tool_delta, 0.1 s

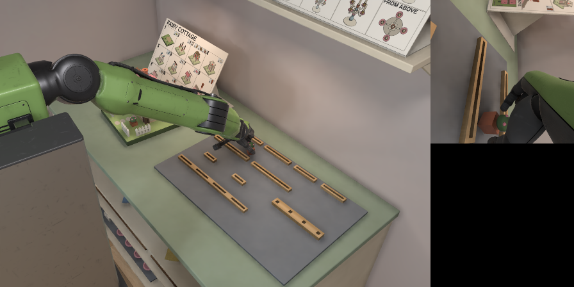R 136 993 1176, 54 84 8, -16 0 99, 29, tips 15 16 124, 15 77 126, 7 43 74, -10 40 66. Base. Camera 1859, 1 64 77, 100 -1 0

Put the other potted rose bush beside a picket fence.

R504500507500500500500t501500500i500501500m500500500r500500500 B500500500
